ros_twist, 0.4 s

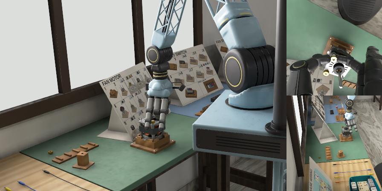R 488 -288 919, 0 0 -100, -9 100 0, 14, tips 0 -21 157, 30 107 171, 0 16 160, -30 105 172. Base. Camera -184 1257 1524, 42 -86 -29, -90 -42 -6

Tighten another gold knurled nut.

twist: {linear: {x: 0.001, y: 0.000, z: 0.001}, angular: {x: 0.00, y: 0.00, z: -0.13}}
gripper: {position: 0.000}
thumb: {thumb_x: 0.000, thumb_y: -0.007, thumb_z: 0.003}
index: {index_x: 0.000, index_y: -0.001, index_z: 0.003}
middle: {middle_x: 0.000, middle_y: 0.011, middle_z: 0.005}
ring: {ring_x: 0.000, ring_y: -0.009, ring_z: 0.005}
cmd_vel: {linear: {x: 0.000, y: 0.000}, angular: {z: 0.000}}
